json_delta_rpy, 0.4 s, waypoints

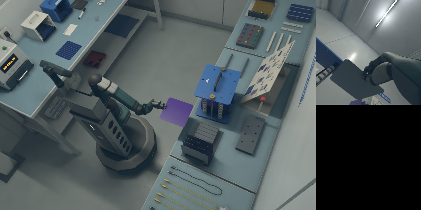R 78 -486 151, 0 -100 5, 0 5 100, 0, tips 15 42 123, 24 52 125, 7 52 124. Base. Camera -607 -1006 1564, 41 34 -85, 42 -90 -16

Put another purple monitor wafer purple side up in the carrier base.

{"arm": {"position": {"x": 0.0, "y": -0.2, "z": 0.0}, "thumb": {"thumb_x": 2.0, "thumb_y": 17.7, "thumb_z": -7.8}, "index": {"index_x": -2.6, "index_y": -9.7, "index_z": -4.0}, "middle": {"middle_x": -1.3, "middle_y": -8.8, "middle_z": -4.6}}, "base": {"forward": 98.4, "left": 0.1, "turn_left": 0.1}}
